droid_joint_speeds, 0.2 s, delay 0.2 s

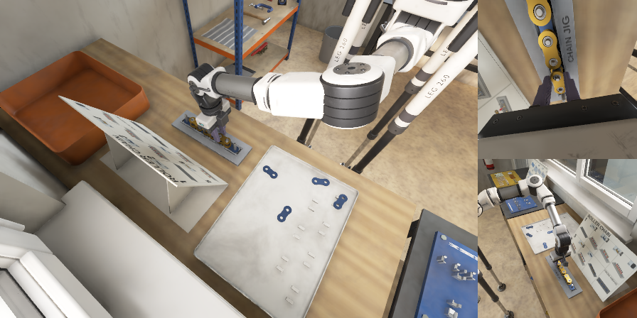R joints 1 100 111 99 80 75 -6, 588 -345 855, -3 13 -99, -100 -1 2, 25. Torso joints 679. Base. Camera 928 -24 1473, -42 -29 -86, -58 81 0

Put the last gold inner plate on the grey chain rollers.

[-0.03, 0.02, 0.00, 0.06, 0.01, -0.01, -0.06, 1.00, 0.000, 0.000, 0.000, 0.00]
